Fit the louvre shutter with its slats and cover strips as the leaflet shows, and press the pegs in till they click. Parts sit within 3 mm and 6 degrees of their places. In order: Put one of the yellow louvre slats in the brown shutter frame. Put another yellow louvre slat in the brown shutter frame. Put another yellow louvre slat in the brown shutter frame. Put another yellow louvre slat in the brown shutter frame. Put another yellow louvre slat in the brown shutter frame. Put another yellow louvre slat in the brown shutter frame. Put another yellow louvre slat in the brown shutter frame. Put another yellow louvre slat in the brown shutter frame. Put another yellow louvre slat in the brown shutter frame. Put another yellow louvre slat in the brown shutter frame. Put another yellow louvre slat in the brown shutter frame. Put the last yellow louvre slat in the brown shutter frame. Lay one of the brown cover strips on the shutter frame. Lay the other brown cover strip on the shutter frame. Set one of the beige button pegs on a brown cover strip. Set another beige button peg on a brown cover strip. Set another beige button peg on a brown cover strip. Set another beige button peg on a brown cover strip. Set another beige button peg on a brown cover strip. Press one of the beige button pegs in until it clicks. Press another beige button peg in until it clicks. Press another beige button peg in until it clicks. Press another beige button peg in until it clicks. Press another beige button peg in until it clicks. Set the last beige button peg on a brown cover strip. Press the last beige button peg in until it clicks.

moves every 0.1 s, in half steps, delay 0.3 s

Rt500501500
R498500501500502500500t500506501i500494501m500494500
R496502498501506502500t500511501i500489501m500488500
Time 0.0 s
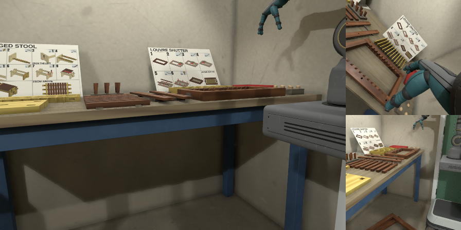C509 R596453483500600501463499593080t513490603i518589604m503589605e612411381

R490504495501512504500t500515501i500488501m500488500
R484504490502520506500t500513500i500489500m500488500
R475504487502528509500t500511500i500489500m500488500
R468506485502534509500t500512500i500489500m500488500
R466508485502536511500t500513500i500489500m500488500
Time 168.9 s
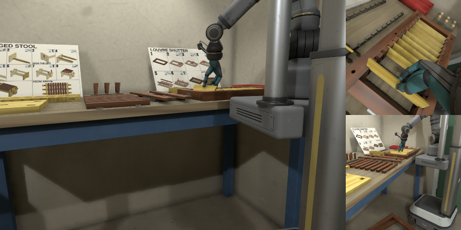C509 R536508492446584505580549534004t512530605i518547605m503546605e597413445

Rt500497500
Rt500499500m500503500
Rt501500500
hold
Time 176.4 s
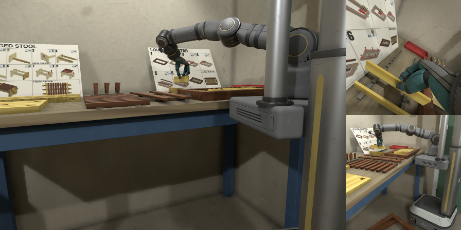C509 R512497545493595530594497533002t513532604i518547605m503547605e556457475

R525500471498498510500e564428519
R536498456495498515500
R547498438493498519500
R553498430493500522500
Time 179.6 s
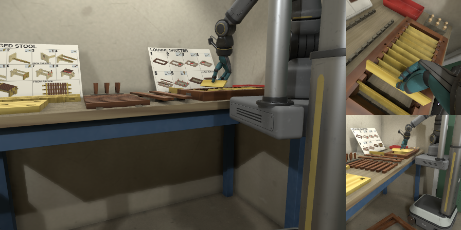C509 R546503495444582514581550531001t513533604i518547605m503547605e589412422

R496506501503502503500
R496508501504502505500
R496508501504504505500
R497506500
R497504500
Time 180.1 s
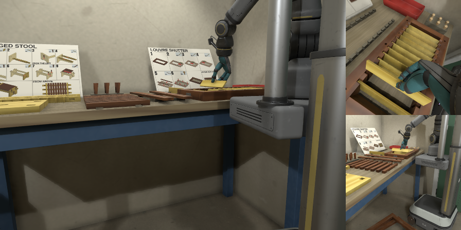C509 R545503495443581514580551531001t513533604i518547605m503547605e589412423

hold
hold
hold
hold
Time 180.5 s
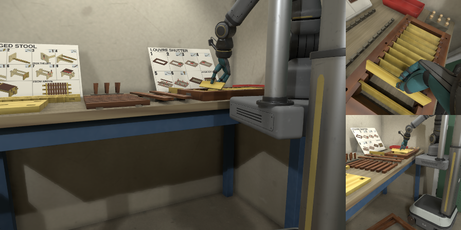C509 R544505495442580517580552530001t513533604i518547605m503547605e589412423

R501500502501500502500
R503502500
R502504499503502500500
R499506498503502500500t500508498i500493498m500498500
R497506497504504502500
R497506497
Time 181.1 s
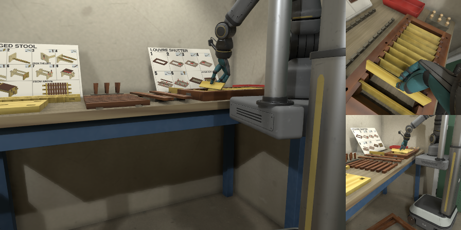C509 R544505495441579517580552530001t513533604i518547605m503547605e589412423

R497506497
R500504497501502502500
hold
hold
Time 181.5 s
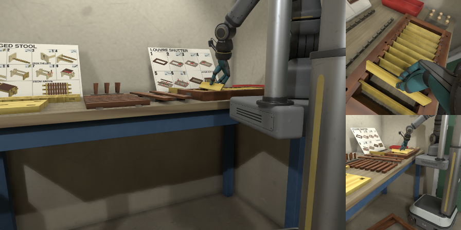C509 R543506494441578520580552530002t513532605i518546605m503547605e588412422

hold
hold
hold
R501500502498498501500
